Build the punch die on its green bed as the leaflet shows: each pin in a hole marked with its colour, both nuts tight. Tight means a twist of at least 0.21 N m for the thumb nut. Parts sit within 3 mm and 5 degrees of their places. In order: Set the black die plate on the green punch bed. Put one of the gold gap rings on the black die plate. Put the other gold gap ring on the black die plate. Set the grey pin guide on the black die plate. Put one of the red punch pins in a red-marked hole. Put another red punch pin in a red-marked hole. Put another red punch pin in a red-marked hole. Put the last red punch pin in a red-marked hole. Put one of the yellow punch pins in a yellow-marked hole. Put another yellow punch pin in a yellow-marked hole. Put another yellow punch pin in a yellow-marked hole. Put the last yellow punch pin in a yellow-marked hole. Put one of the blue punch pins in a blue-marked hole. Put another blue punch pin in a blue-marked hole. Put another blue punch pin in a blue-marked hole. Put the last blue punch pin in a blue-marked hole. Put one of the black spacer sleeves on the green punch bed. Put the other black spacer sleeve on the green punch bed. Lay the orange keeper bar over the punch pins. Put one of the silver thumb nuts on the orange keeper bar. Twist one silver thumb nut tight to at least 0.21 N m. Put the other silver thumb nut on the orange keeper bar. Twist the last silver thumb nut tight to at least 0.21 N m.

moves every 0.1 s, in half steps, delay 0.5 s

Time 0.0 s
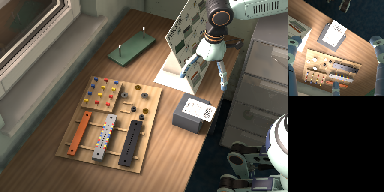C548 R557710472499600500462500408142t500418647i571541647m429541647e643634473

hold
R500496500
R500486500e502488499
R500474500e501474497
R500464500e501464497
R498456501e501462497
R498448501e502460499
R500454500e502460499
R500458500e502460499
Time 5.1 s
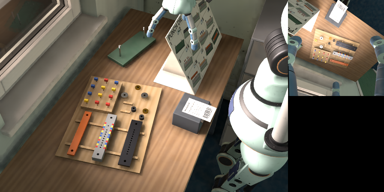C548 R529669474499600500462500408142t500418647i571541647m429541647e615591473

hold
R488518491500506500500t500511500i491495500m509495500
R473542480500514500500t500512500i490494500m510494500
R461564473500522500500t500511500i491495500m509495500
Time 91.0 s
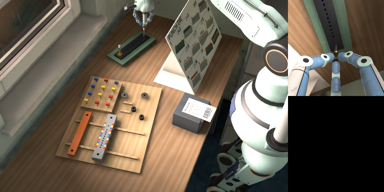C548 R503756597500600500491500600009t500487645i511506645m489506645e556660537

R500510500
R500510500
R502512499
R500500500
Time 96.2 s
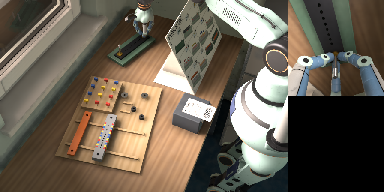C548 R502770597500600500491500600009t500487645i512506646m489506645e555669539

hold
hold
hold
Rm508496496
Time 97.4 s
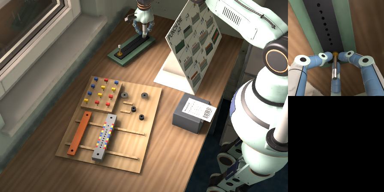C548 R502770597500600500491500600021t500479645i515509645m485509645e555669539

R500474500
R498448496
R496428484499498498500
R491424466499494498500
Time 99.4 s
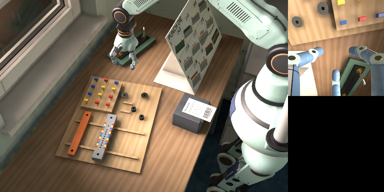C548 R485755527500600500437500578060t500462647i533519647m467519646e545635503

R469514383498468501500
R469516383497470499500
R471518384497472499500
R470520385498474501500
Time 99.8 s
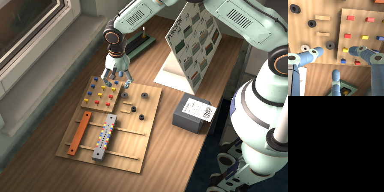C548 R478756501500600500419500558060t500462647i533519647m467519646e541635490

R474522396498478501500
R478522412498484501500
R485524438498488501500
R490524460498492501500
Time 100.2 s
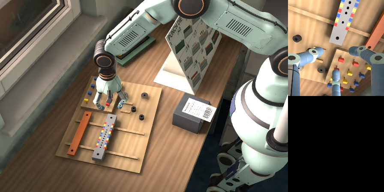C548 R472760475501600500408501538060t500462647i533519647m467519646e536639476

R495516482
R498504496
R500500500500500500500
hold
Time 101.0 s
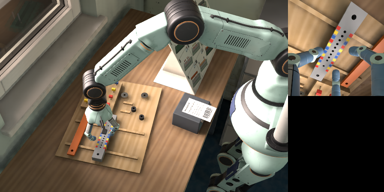C548 R465767450501600499402501521060t500462647i533519647m467519646e531650461

R500520500
R500518500
R500514500
hold
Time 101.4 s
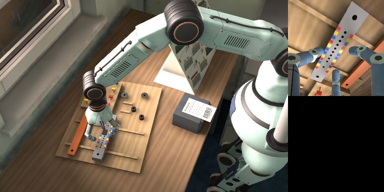C548 R466769450501600500402501521060t500462647i533519647m467519646e531650461

hold
hold
Rt500505500i495498500m504498500
hold
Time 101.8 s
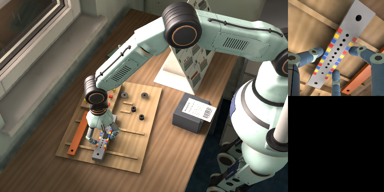C548 R466773450500600500402500521060t500462647i533519647m467519646e530653460

Rt500505500i495498500m504498500
Rt500501500i495497500m504498500
Rt500500499i496497500m504498500
Ri496497500m504498500
Ri500500499m504498500
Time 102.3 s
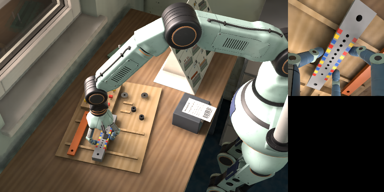C548 R466773450500600500402500521056t500465647i531518647m469518646e530653460

Rt500500501i501500500m504497500
Rt500499500m504497500
Rm504497500
Rm505497500
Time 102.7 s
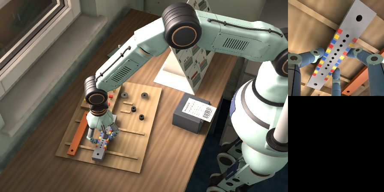C548 R466773450500600500402500521048t500465647i526515647m473516646e530653460

Rm505496500
Rt500507498i491495497m508494496
Rt500520493i475486488m523486486
Rt500532487i464479476m534479474
Rt500534484i469479476m532478473
Rt500538482i481480484m520478482
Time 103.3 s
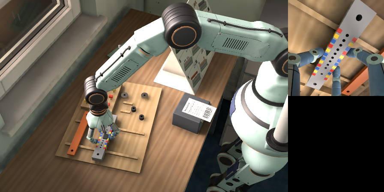C548 R466773450500600500402500521046t500464646i527515647m478514647e530653460

R500488500t500536484i480481483m520479481
R501470502t500536483i480481482
R504452516500502500500i479480481m520478480
R510440540500506500500
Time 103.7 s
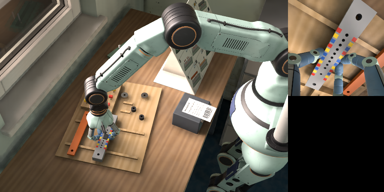C548 R466774450500600500402500521024t500466646i507511640m496511640e530653460

R514440563499508498500
R518450579499508498500
R521462589500510500500
R523468594500512500500
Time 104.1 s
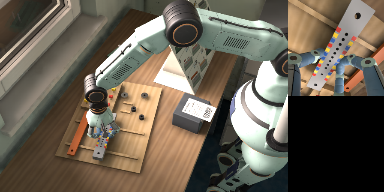C548 R466770450500600500402500522024t500467646i508512641m497512641e530651460

R524474591501512497500
R523478592501512497500t500534484i479480480m519477479
R523480594500512500500
R523482594500512500500
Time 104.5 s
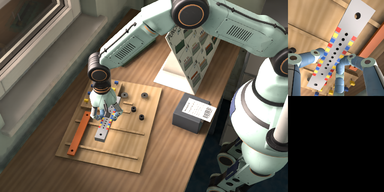C548 R469758465500600500404500527024t500467646i508512641m497512641e535641468

R523486594502512499500
R523486597502514499500
R523488597500514500500
R524490596500512500500
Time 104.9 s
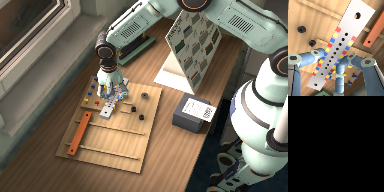C548 R474753485500600499407500536024t500466646i508512641m497512641e539635479

R524492596502512499500
R524492596502512499500
R524494596500512500500
R524496596500512500500
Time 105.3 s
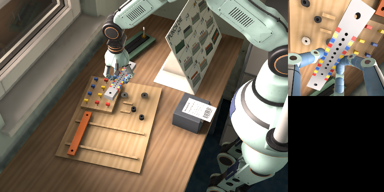C548 R479751506500600500411500545024t500466646i508512641m497512641e542632489

R523498597502512499500
R523500597502512499500m519476478
R523502592500510500500
R521506586500508500500
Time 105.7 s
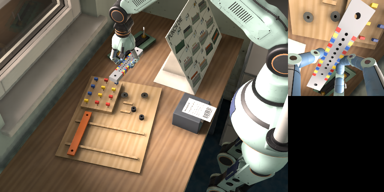C548 R484749527500600500415500553024t500466646i508512641m497512641e546632500

R519510574502506499500
R514514551502504499500
R507512530
R501504511
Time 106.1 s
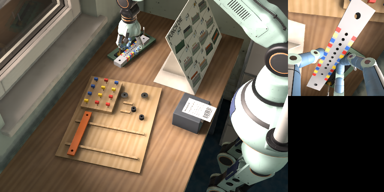C548 R489750548500600500420500560024t500466646i507512641m497512641e548635511

hold
hold
R495498516500502500500
R491500534
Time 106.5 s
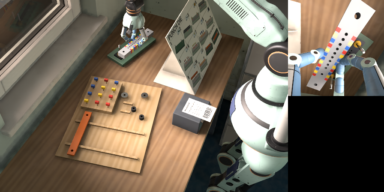C548 R492752562501600500423501563024t500466646i507512641m497512641e550641519

R487502548497502499500
R486502553496502497500
R484502554498504496500
R484502554
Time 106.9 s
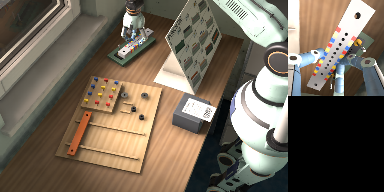C548 R492753563501600500423500563024t500466646i507512641m497512641e550642520

R487504543m519475477
R492504532500500500500
R497500515
hold
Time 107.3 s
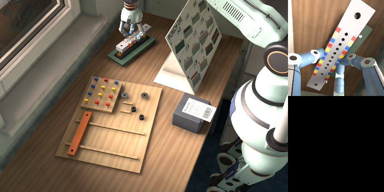C548 R490753574502600498424503565024t500466646i507512641m497512641e549651525

hold
hold
R500500500
R500504500
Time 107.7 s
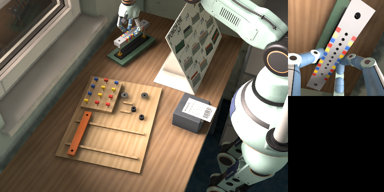C548 R487754582503600498424504565024t500466646i507512641m497512641e548663530

R500506500499500498500
R499508498
R499510498
R500508500
hold
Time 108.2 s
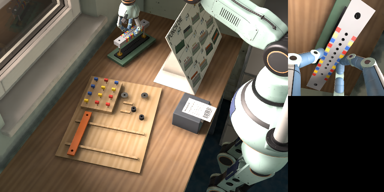C548 R487754582503600498424503565024t500466646i507512641m497512641e548664530

hold
hold
R500500500m519474476
R502504499498500501500
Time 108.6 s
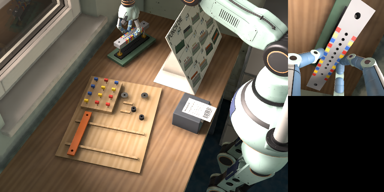C548 R487757582503600498424504565024t500466646i507512641m497512641e547666530

R502508499
R500508500
R500510500499500498500
R500508500
R500506500
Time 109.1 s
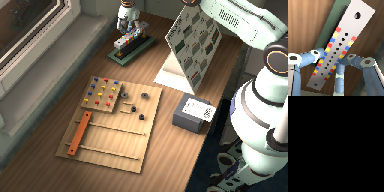C548 R487758582503600498424504565024t500466646i507512641m497512641e547667530

hold
R500498500
hold
R500498500
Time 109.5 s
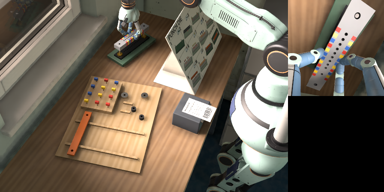C548 R487760582503600497424505565024t500466646i507512641m497512641e547669531

hold
hold
Ri479481481m518473476
R501496497
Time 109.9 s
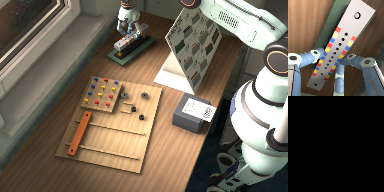C548 R487760582504600497424505565024t500466646i507512641m497512641e547669531

R501496497501500502500
R502498499
R500502500
R500504500
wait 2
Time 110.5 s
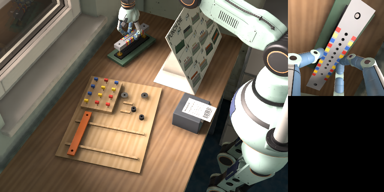C548 R487760582504600497424505565024t500466646i507512641m496512641e547669531

hold
hold
R501502502
hold
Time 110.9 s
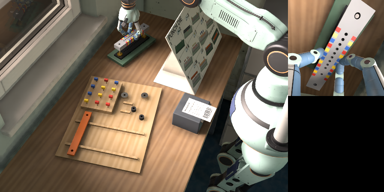C548 R487760582503600497424504565024t500466646i507511641m496511640e547668531

R499502503
R499500503
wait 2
R501494502
R500494500
R502494499
hold
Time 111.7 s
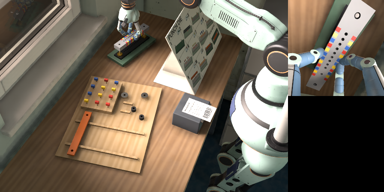C548 R487760582503600497424504565024t500466646i507511641m497511640e547669531

hold
hold
hold
R500496500
R500498500499498498500
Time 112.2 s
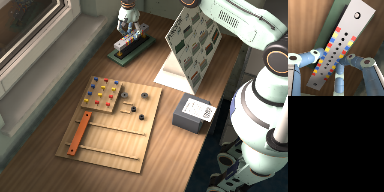C548 R487760582503600497424504565024t500466646i507511641m497511640e547668531

R500502500
R498506501
hold
hold
hold
